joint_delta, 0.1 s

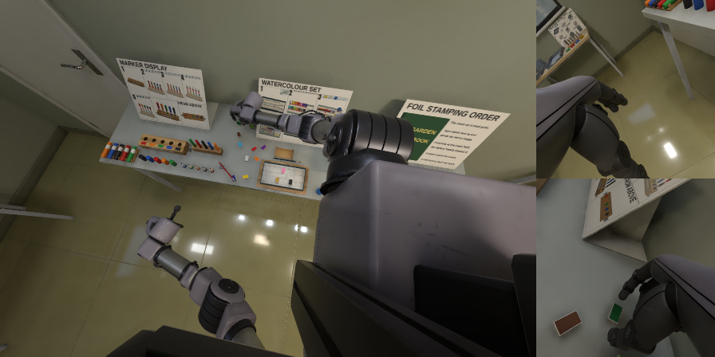R joints 3 37 64 30 -36 16, 441 -622 53, 0 2 -100, 89 -45 0, 25, tips 15 18 124, 23 74 125, 5 44 74, -11 40 66, -27 38 59. L joints 34 -17 40 154 40 -160, 623 -23 60, 0 0 -100, -100 0 0, 96, tips 15 12 123, 26 -105 124, 5 -106 125, -16 -106 122, -40 -102 103. Torso joints 653. Base. Camera 170 -51 888, 6 -31 -95, -98 -19 0

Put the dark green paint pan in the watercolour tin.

R555471424423515557501t500500500i500500500m500500500r500500500l500501499 L498500502501501499500 B500500500
